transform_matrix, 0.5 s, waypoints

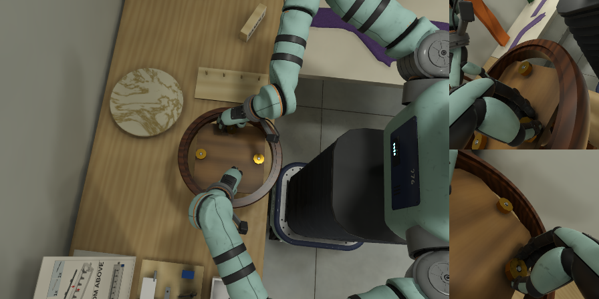R 482 -95 984, 0 1 -100, 100 5 0, 12, tips 8 27 104, 21 52 105, 5 49 104. L 465 62 985, 0 0 -100, 29 96 0, 8, tips 18 -29 103, 20 -49 103, 5 -51 103. Base. Camera 484 191 1841, 1 -25 -97, -99 -11 2
right matrix: -0.049 0.999 -0.003 0.482 0.999 0.049 0.007 -0.095 0.007 -0.002 -1.000 0.984; gripper: 0.012; thumb: 0.008 0.027 0.104; index: 0.021 0.052 0.105; middle: 0.005 0.049 0.104
left matrix: -0.956 0.292 0.004 0.465 0.292 0.956 0.000 0.062 -0.004 0.001 -1.000 0.985; gripper: 0.008; thumb: 0.018 -0.029 0.103; index: 0.020 -0.049 0.103; middle: 0.005 -0.051 0.103
base: 0.000 0.000 0.000

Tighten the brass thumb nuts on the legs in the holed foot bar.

right matrix: -0.046 0.999 0.004 0.483 0.999 0.046 0.003 -0.093 0.003 0.004 -1.000 0.985; gripper: 0.000; thumb: 0.013 0.037 0.101; index: 0.019 0.048 0.104; middle: 0.005 0.045 0.103
left matrix: -0.954 0.301 0.003 0.466 0.301 0.954 0.000 0.060 -0.003 0.000 -1.000 0.985; gripper: 0.000; thumb: 0.014 -0.039 0.100; index: 0.019 -0.046 0.104; middle: 0.005 -0.047 0.102
